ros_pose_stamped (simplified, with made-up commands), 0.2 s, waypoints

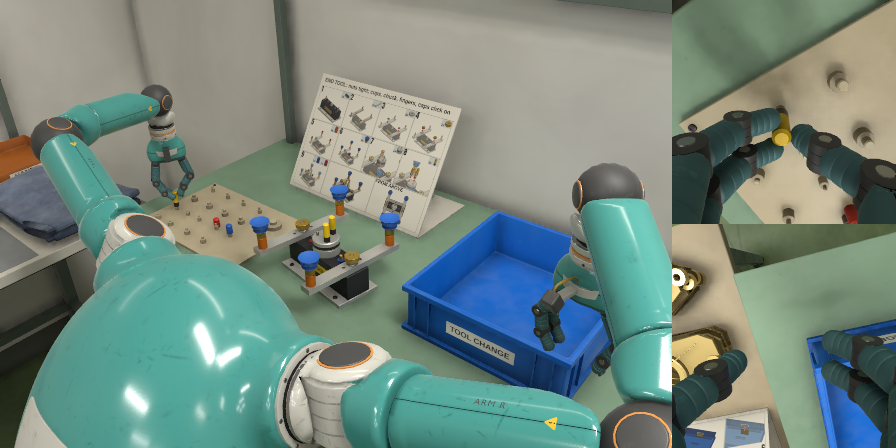R 368 -380 183, 0 0 -100, 15 99 0, 51, tips 0 -34 145, 12 34 147, -12 34 147. L 405 653 51, 0 0 -100, 87 -50 0, 5, tips 0 13 146, 12 -11 146, -12 -7 147. Camera -286 -602 774, 60 61 -52, 69 -72 -4
right_pose: {position: {x: 0.3682, y: -0.3797, z: 0.1832}, orientation: {x: 0.074, y: 0.997, z: -0.002, w: 0.001}}
right_gripper: {position: 0.0506}
right_thumb: {thumb_x: 0.0000, thumb_y: -0.0340, thumb_z: 0.1452}
right_index: {index_x: 0.0115, index_y: 0.0336, index_z: 0.1466}
right_middle: {middle_x: -0.0115, middle_y: 0.0337, middle_z: 0.1465}
left_pose: {position: {x: 0.4054, y: 0.6525, z: 0.0508}, orientation: {x: 0.866, y: 0.499, z: 0.002, w: 0.002}}
left_gripper: {position: 0.0049}
left_thumb: {thumb_x: 0.0000, thumb_y: 0.0130, thumb_z: 0.1457}
left_index: {index_x: 0.0115, index_y: -0.0106, index_z: 0.1464}
left_middle: {middle_x: -0.0115, middle_y: -0.0074, middle_z: 0.1466}

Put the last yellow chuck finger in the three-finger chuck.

right_pose: {position: {x: 0.3681, y: -0.3790, z: 0.1830}, orientation: {x: 0.074, y: 0.997, z: -0.002, w: 0.001}}
right_gripper: {position: 0.0514}
right_thumb: {thumb_x: 0.0000, thumb_y: -0.0340, thumb_z: 0.1450}
right_index: {index_x: 0.0115, index_y: 0.0337, index_z: 0.1465}
right_middle: {middle_x: -0.0115, middle_y: 0.0341, middle_z: 0.1464}
left_pose: {position: {x: 0.4055, y: 0.6524, z: 0.0511}, orientation: {x: 0.866, y: 0.500, z: -0.006, w: 0.001}}
left_gripper: {position: 0.0000}
left_thumb: {thumb_x: 0.0000, thumb_y: 0.0079, thumb_z: 0.1442}
left_index: {index_x: 0.0115, index_y: -0.0066, index_z: 0.1459}
left_middle: {middle_x: -0.0115, middle_y: -0.0069, middle_z: 0.1456}
